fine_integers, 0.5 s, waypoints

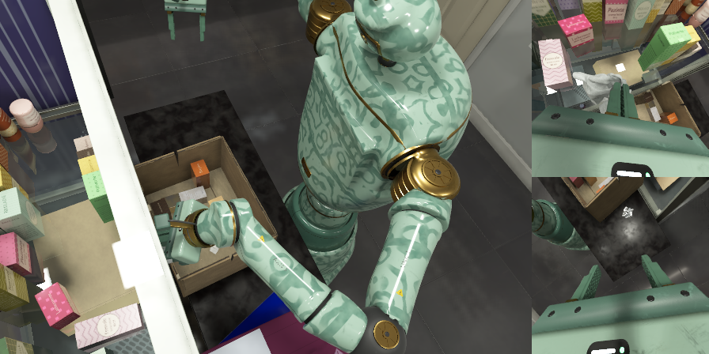R 374 -449 390, 8 32 -94, 96 -27 -1, 72. L 574 155 423, 64 -32 -70, -42 -91 3, 3. Base. Camera 531 460 1171, -25 -44 -86, -94 32 11
37430,-44938,38950,-23199,-17471,-3906,7235,57387,15514,42291,26753,-5723,11058,255,0,0,0

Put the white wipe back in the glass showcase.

37466,-44958,38933,-23193,-17466,-3905,7235,71430,10187,40561,27109,-5796,11172,529,-3,-18,-2
